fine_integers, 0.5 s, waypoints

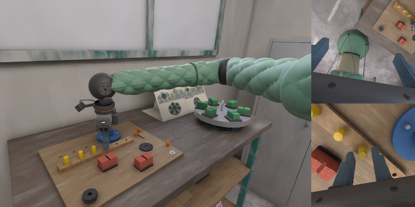R 672 -350 49, 0 0 -100, 59 -81 0, 29. L 638 -24 531, 0 0 -100, 0 -100 0, 110. Camera 272 71 401, 42 -84 -33, -89 -45 4
67164,-34968,4890,29877,9662,-14,2854,63815,-2416,53137,-31394,2,29,11000

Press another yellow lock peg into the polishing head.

67115,-35069,4298,29837,9840,-39,654,63744,-2387,53184,-31403,-1,17,11000
